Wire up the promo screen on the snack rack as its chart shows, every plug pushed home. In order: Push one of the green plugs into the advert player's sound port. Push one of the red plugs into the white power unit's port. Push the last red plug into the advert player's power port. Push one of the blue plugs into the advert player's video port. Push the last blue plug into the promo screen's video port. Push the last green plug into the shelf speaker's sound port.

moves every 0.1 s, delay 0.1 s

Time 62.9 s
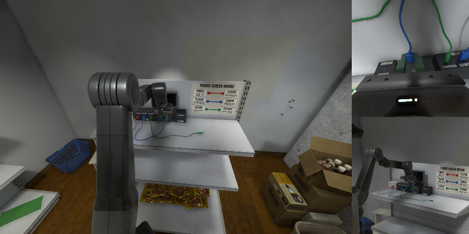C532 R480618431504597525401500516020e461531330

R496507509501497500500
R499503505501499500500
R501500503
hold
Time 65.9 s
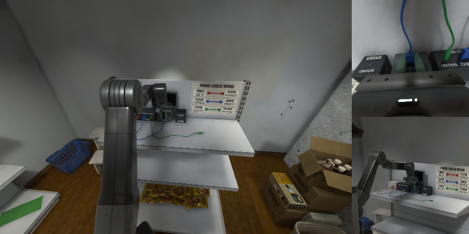C532 R479621440502597525400500509020e461538339

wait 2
R500498499
R500498498
hold
R500498497
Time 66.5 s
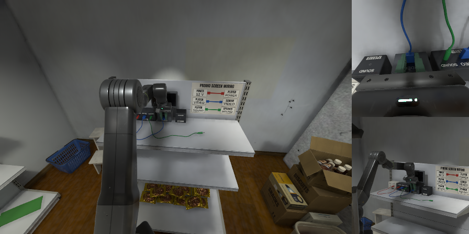C532 R479621440502597525400499509020e461537338

R500498497501500500500
hold
hold
R500499498
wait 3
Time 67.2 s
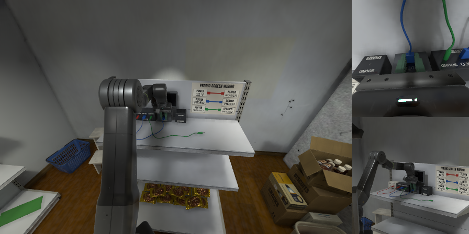C532 R479622440502597526400499509020e461537338

hold
hold
hold
hold
R500499498500500500514
R500499498500500500512
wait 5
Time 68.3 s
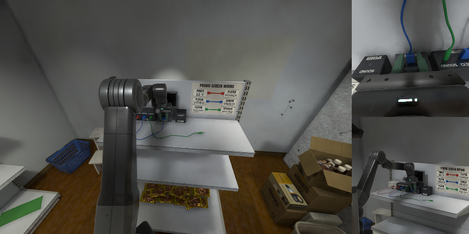C532 R479622440502597526400499509032e461537338

hold
R500495498
R500490497500500499500
R502486497500501499500
R505485496500503500500
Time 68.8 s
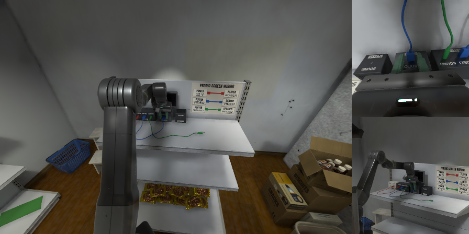C532 R479619440503597526400500509032e461536337

R512489492500508500500
R520493488500513500496
R526497486500516500500
R529499486500518500500
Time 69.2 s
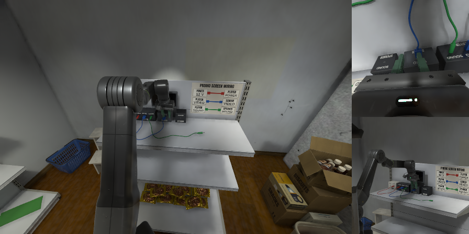C532 R485615436506597525403500524032e462534335

R530499485501518500506
R531499484501518499500
R530499483500519500500
R529499483500519500500
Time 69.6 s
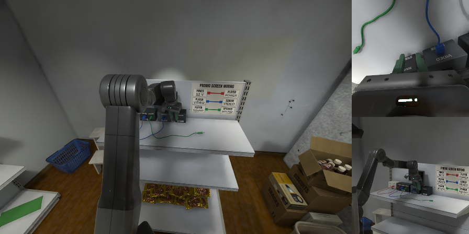C532 R499615430513596523413500549028e466532332

R529499483500518500500
R528498483500518500500
R529498483500519499500
R528499484500519499500
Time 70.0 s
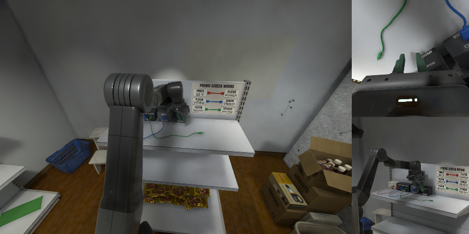C532 R511615423518597519430499572028e470531330

R529499485500518500500
R529499486500518500500
R529500485500519500500
R528501484500519500500
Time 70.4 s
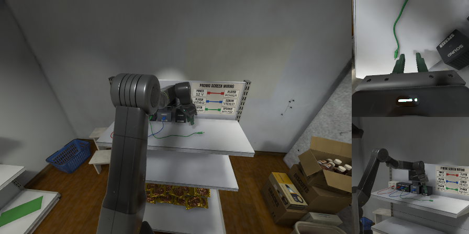C532 R524615417523596513453500588028e474531329

R527503485500518500500
R525504486500516500500
R519503489500512499500
R512501493500507499500
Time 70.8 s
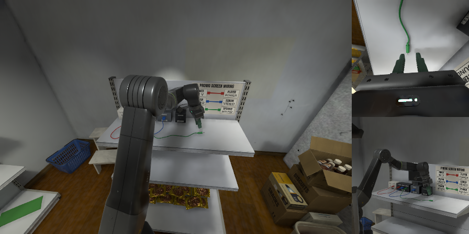C532 R535617411525597506477499597028e479533330

R504500496500503500500
R501500498500501500500
hold
hold
R499499499
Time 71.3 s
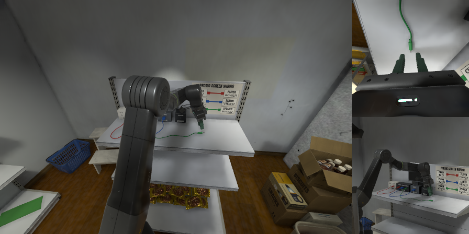C532 R538617410526596505482500598028e480533330

hold
hold
R498499500
hold
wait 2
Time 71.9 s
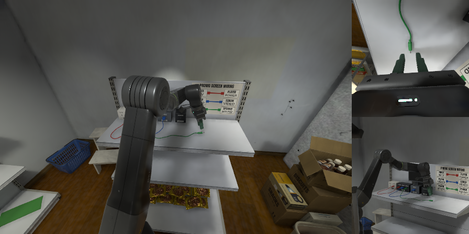C532 R537617411526596505482500598028e480533330

R499503499500502500500
R499507498500503500500
R499513498500503500500
R498518498500503500500
R499521499
